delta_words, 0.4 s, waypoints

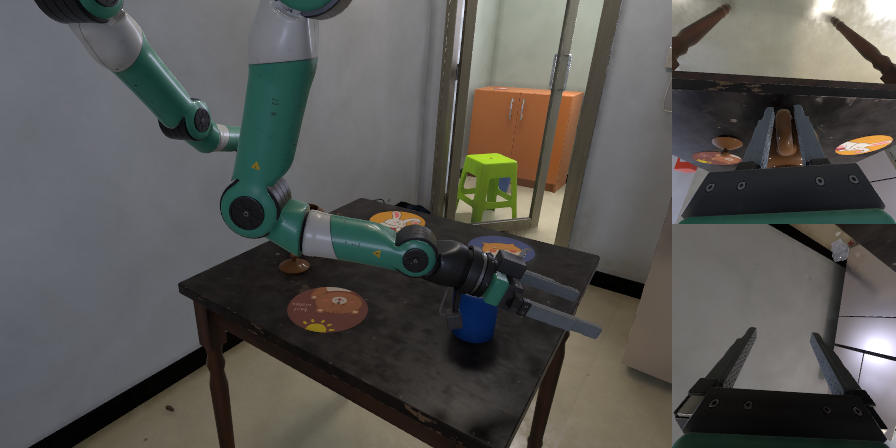R 339 358 532, 94 31 -16, 17 0 99, 80. L -143 468 1103, 39 90 -20, 46 0 89, 29. Base. Camera 1245, 0 39 92, 100 0 0

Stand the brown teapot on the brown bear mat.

R right 0 L right 1 up 3 tipaway 0 open 3 B500500500
